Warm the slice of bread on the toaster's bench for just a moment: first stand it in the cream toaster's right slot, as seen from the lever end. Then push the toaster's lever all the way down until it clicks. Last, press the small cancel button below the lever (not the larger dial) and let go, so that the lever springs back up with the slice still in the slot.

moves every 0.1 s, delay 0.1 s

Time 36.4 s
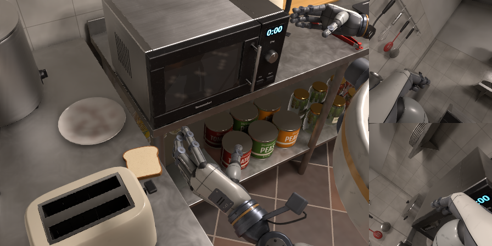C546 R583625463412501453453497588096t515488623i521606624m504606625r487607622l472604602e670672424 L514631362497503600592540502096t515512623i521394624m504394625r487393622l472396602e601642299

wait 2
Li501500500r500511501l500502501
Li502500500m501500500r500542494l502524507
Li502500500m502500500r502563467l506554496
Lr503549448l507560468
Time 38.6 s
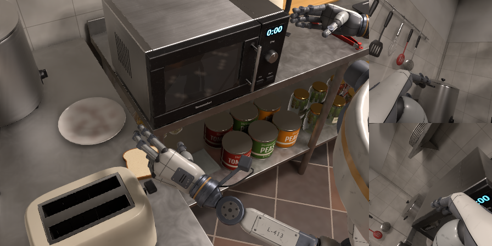C546 R583625463412501453453497588096t515488623i521606624m504606625r487607622l472604602e670672424 L486657387459522589576562519096t515512623i523396624m506394625r490460566l478461560e584668319

L479523540484492501500t500492501i501507501m500505500
L479528538485492495500t500493500i501507500m500506500
L481533535485491489500t500495500i500505500m500511500e456493500
L483539531485491484500t500494500i500505500m500506500e450488500
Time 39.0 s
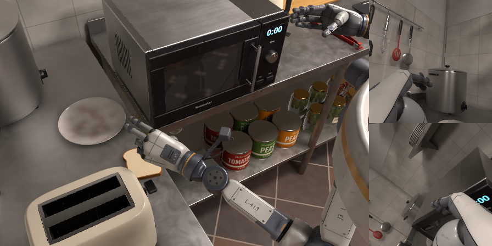C546 R583625463412501453453497588096t515488623i521606624m504606625r487607622l472604602e670672424 L477669404451542576576564513083t515502624i524405625m506403625r490460566l478461560e571672327

L487543527483491482500t500494500i500510500m500511500e451487507
L492545525480493480500t500494500i500505500m500505500
L498542521478494480500t500495500i500504500m500505500
L503538518476495480500t500498500m500501500
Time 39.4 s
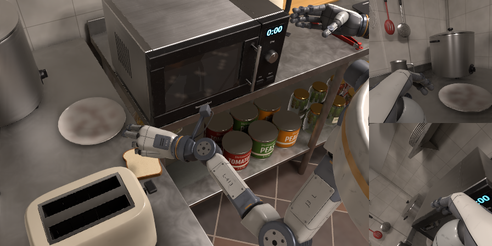C546 R583625463412501453453497588096t515488623i521606624m504606625r487607622l472604602e670672424 L472692416461577551591541507066t515494624i524413626m506414625r490460566l478461560e547666334

L508532513475496481500t500492500i500505500m500504499r500500499l501500499
L510527508474498482500t500499500i500499500m501500500r499500500l501500500
L511520503476499485500t500491500i500504500m500504500r500500499l500500499
L511514500479499487500t500501500i500501500m500500501r500500501l500500501
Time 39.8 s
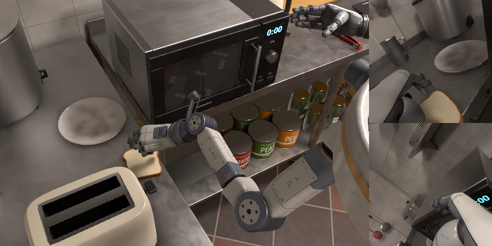C546 R583625463412501453453497588096t515488623i521606624m504606625r487607622l472604602e670672424 L477705419483597517598517500059t515489624i524415626m506416625r490460566l479461559e539664348

L509509498485499490500i500501500l501500500
L505504498491500494500l501500500
L503502499495500497500
hold
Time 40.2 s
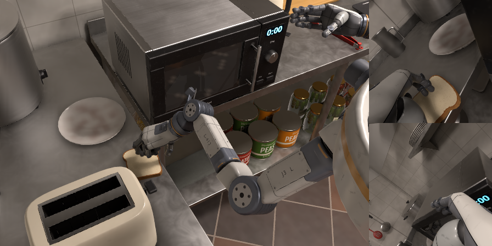C546 R583625463412501453453497588096t515488623i521606624m504606625r487607622l472604602e670672424 L480707418493600501600507498059t515490624i524416626m506416626r490460567l479461560e537663354

hold
hold
L500501499
L502502498
L503503498
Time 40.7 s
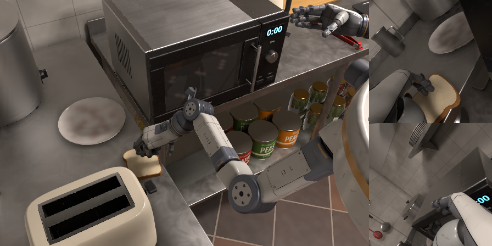C546 R583625463412501453453497588096t515488623i521606624m504606625r487607622l472604602e670672424 L481708417493600500600507498060t515491624i524416626m506416626r490460567l479461560e537663354

L503504498500499500500
L503505498
L503505497
L503504498
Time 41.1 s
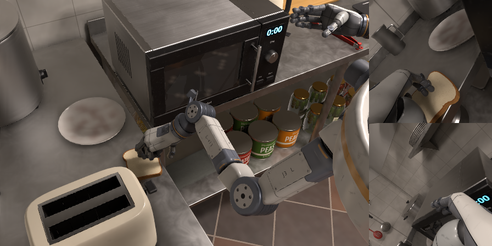C546 R583625463412501453453497588096t515488623i521606624m504606625r487607622l472604602e670672424 L482710416493600500600507499060t515491624i524416626m506416626r490460567l479461560e538664353

L501504499
L500504500
L500504500
L500504500
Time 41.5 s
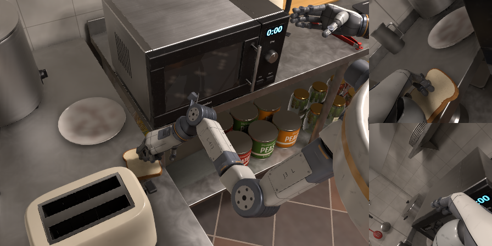C546 R583625463412501453453497588096t515488623i521606624m504606625r487607622l472604602e670672424 L483711416493600500600507499060t515491624i524416626m506416626r490460567l479461560e539664353

L500504500
L500504501
L500504501
L500504500e498499499
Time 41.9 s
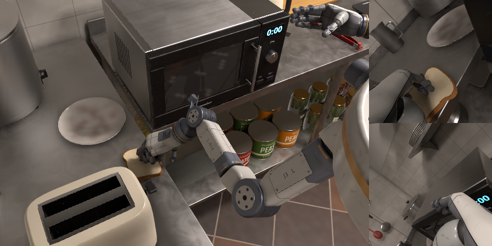C546 R583625463412501453453497588096t515488623i521606624m504606625r487607622l472604602e670672424 L483713416493600500600507499060t515491624i524416626m506416626r490460567l479461560e539665353

L500504500
L500500500m500499499
hold
hold
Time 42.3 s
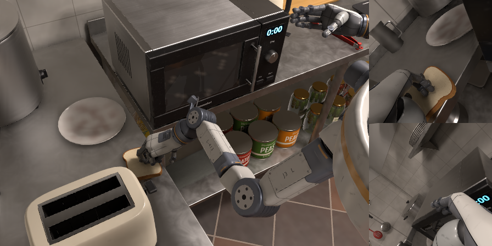C546 R583625463412501453453497588096t515488623i521606624m504606625r487607622l472604602e670672424 L483714416493600500600507499060t515491624i524416626m506416625r490460567l479461560e539664353

Li500499500
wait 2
L502500502500498500500
L504500504500496500500
L508500508500493500500i500500499
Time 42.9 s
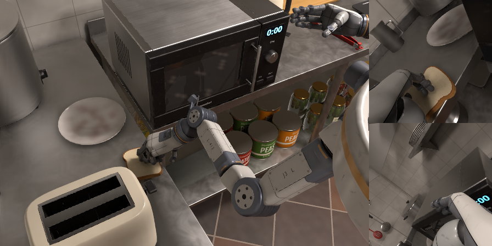C546 R583625463412501453453497588096t515488623i521606624m504606625r487607622l472604602e670672424 L483714416493600500600507501061t515491624i524415626m506415625r490460567l479461560e539665354

L512500511500490500500
L513500513500488500500m500501501
L512500511500488500500
L509500509500491500500i500500501m500501500
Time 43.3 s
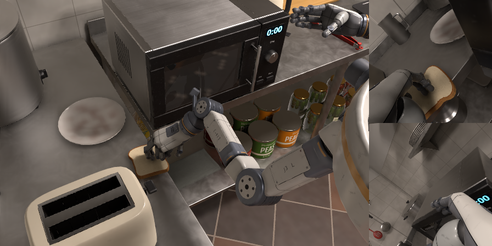C546 R583625463412501453453497588096t515488623i521606624m504606625r487607622l472604602e670672424 L488714421493600499598507517061t515491624i524415625m506415625r490460567l479461560e542666361

L506500506500495500500
hold
L501500501i500501500
hold
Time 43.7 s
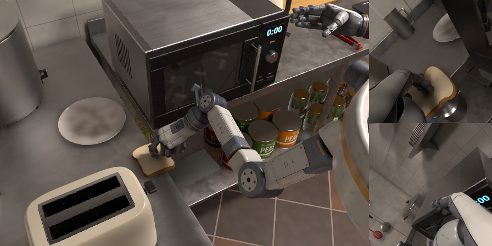C546 R583625463412501453453497588096t515488623i521606624m504606625r487607622l472604602e670672424 L490713423493600498597507523060t515491624i524416625m506416625r490460567l479461560e544667366

hold
L500497500500500501500
L501494500499501504500
L502496499498503509500
L503500498497505513500
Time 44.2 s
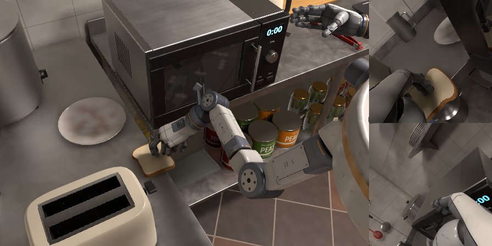C546 R583625463412501453453497588096t515488623i521606624m504606625r487607622l472604602e670672424 L490712423486599497597514521060t515491624i524416625m506416625r490460567l479461560e544667365

L504504498496508519500
L505507498497510523500t500498500r500500499
L504508498498510526500t500499500i500501500m500501500
L502509497498511527500t500496500i500504500m500504500
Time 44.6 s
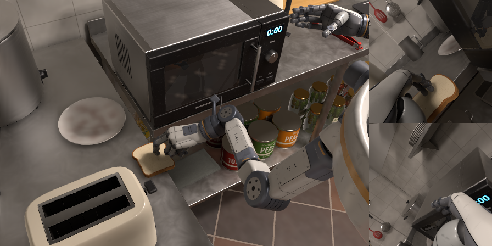C546 R583625463412501453453497588096t515488623i521606624m504606625r487607622l472604602e670672424 L491714422459591496591541509059t515490624i524416625m506416625r490460566l479461560e547669360

L501509497499511528500t500496500i500502500m500502500r500500499l500500499
L499508497501511528500t500496500i500504500m500504500r500500501l499500500
L497506499502511525500t500496500i500505500m500505500r500500501
L496504499502509522500t500490500i500511500m500510500l500500501
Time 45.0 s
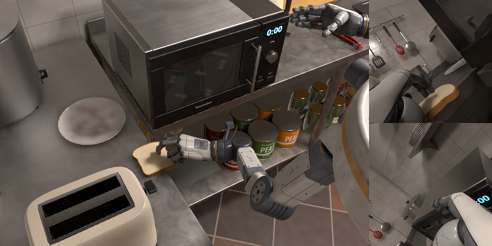C546 R583625463412501453453497588096t515488623i521606624m504606625r487607622l472604602e670672424 L489716421423563507563577494050t515485624i524421625m506421625r490460566l478461559e550671358

L496503500503507518500t500498500i500501500m500501500r500500499l501500500
L496501500503506514500t500496500i500501500m500501500r500500497l501500498
L497499500502504509500t500493500i500510500m500510500r500500499l501500500
L497498500501502505500t500496500i500505500m500505500r500500501l500500501
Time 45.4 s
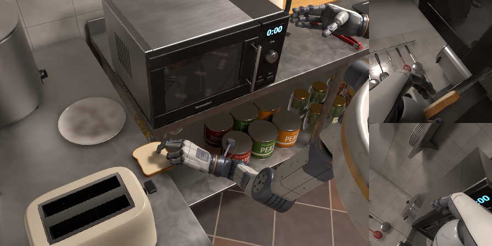C546 R583625463412501453453497588096t515488623i521606624m504606625r487607622l472604602e670672424 L487716421412545516545589492040t515480624i524425626m506425625r490460565l479461558e551671363

L497497501t500496500i500506500m500505500
L497496501t500496500i500506500m500505500
L498497500500500500500i500506500m500505500
Lt500495500i500507500m500505500
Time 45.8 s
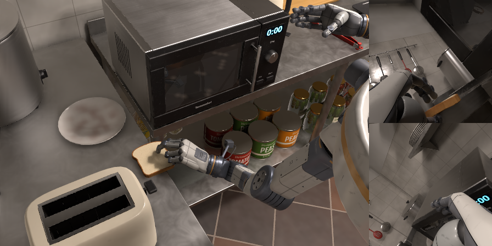C546 R583625463412501453453497588096t515488623i521606624m504606625r487607622l472604602e670672424 L486714422411543518542590492023t515473625i524436626m506435625r490460566l479461560e551671364

Lt500495500i500506500m500505500
Lt500495500i500506500m500505500
Lt500495500i500507500m500505500
Lt499495500i500507500m500505500
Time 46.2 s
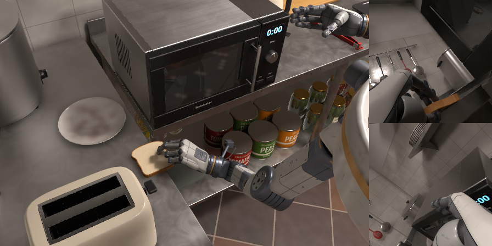C546 R583625463412501453453497588096t515488623i521606624m504606625r487607622l472604602e670672424 L486715422411542518542591492012t516469625i524442626m506440625r490460566l479461560e551671363

Lt499494500i500508499m500505500
Lt500494500i499508498m500506500
Lt500493499m500506499
Lt501492499m500506499
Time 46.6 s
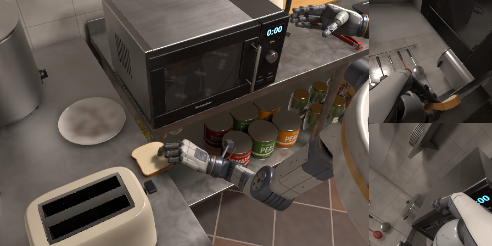C546 R583625463412501453453497588096t515488623i521606624m504606625r487607622l472604602e670672424 L486715422411542518542591492002t514465625i525450626m506446626r490460566l479461560e551671363

Lt501495499m500506499
Lm500506499
L500499500t501491497m500503498r500500499l500500499
L499496499501499500500t501490497i498504499r500500497l500500497
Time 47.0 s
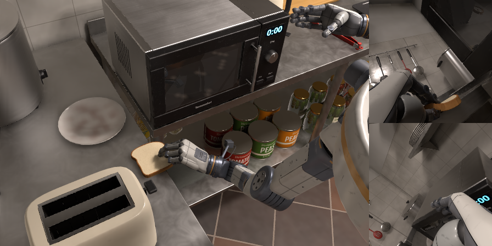C546 R583625463412501453453497588096t515488623i521606624m504606625r487607622l472604602e670672424 L486714422411542518542591492000t515464625i525450626m507450626r490460566l479461560e551671363

L498490498502497500500
L497483498503496500500r500500497l501500497
L496476498505494499500l501499498
L495469498507491499500r500499498
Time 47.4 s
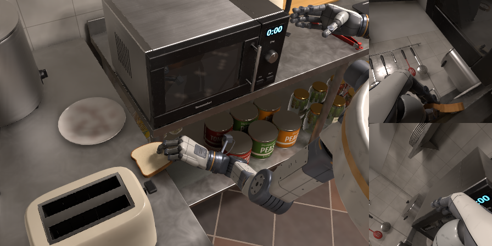C546 R583625463412501453453497588096t515488623i521606624m504606625r487607622l472604602e670672424 L485707421411542514543590499000t514463625i524450626m507449626r490460562l479461556e549670360

L496461498509489500500e492496498
L497455499510486500500
L497448500512484499500
L498445500514483499500
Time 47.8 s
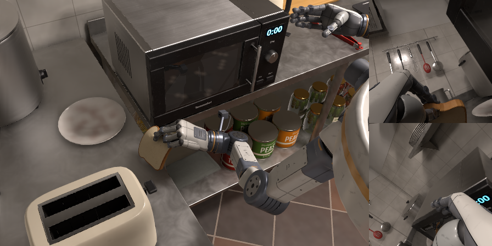C546 R583625463412501453453497588096t515488623i521606624m504606625r487607622l472604602e670672424 L483691420409542504542589518000t514463625i524450626m507449626r490459561l479460555e546669359

L498444498515481500500
L496447494515480499500e503497525
L492451487516480499500e509499527
L488456480516480500500e511498527
